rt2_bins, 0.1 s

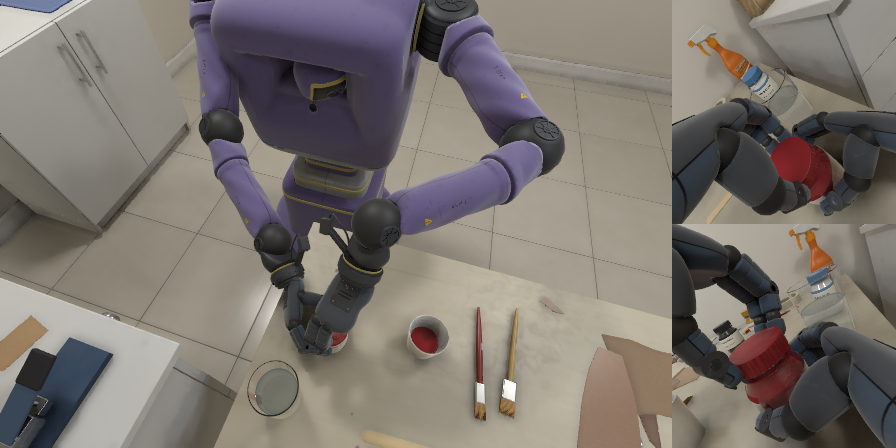R 667 204 35, 11 93 -35, 99 -11 1, 52, tips 17 7 105, 26 75 106, 7 75 106. L 668 205 90, 0 0 -100, -98 21 0, 44, tips 17 -11 106, 26 -70 106, 7 -70 106. Camera 841 269 649, -54 -17 -83, -31 95 0

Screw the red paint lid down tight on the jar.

0 128 128 128 128 128 128 139 128 128 128 128 128 128 128 128 128 128 128 128 128 128 102 166 128 128 128 128 128 128 128 128 128
